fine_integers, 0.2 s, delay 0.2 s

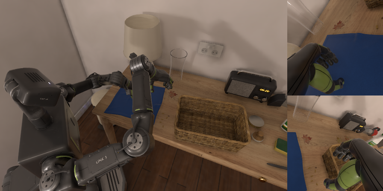R 542 43 259, 2 1 -100, 99 15 2, 60, tips 15 9 124, 21 84 126, 4 85 125, -12 85 122, -27 89 109. L 477 202 58, 4 1 -100, -99 -16 -4, 40, tips 15 -21 124, 21 -75 125, 4 -78 125, -12 -75 122, -28 -77 109. Camera 263 -506 863, 23 64 -73, 93 -36 -3
54213,4285,25931,20405,23754,283,6005,1505,916,12435,2098,8373,12561,402,8470,12536,-1246,8468,12169,-2718,8905,10899,47721,20191,5831,-23672,20165,-431,4047,1545,-2102,12356,2079,-7539,12492,417,-7759,12475,-1235,-7500,12167,-2784,-7748,10921

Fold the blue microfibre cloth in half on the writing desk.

55408,7118,22188,17438,25774,929,3657,1622,3100,12218,2100,7088,12452,400,7670,12419,-1247,7968,12169,-2718,8205,10899,44852,24240,7464,-26336,16914,-166,5009,1486,-1399,12457,2080,-7967,12543,414,-7956,12453,-1234,-7987,12165,-2780,-8166,10913
